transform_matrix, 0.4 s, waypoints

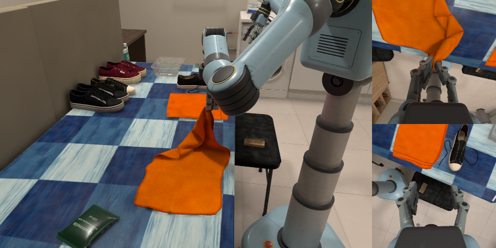R 620 -190 1048, 17 39 -90, 94 -35 3, 75. L 258 364 965, -6 2 -100, 81 -58 -6, 3. Camera -406 968 1391, 70 -52 -49, -59 -81 1
right matrix: 0.300 0.938 0.175 0.620 0.851 -0.346 0.395 -0.190 0.431 0.030 -0.902 1.048; gripper: 0.075
left matrix: 0.583 0.811 -0.058 0.258 0.812 -0.583 0.020 0.364 -0.017 -0.059 -0.998 0.965; gripper: 0.003

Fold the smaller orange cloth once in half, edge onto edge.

right matrix: 0.301 0.938 0.175 0.620 0.851 -0.347 0.394 -0.191 0.430 0.031 -0.902 1.049
left matrix: 0.731 0.635 -0.249 0.203 0.673 -0.731 0.112 0.414 -0.111 -0.250 -0.962 0.951; gripper: 0.005
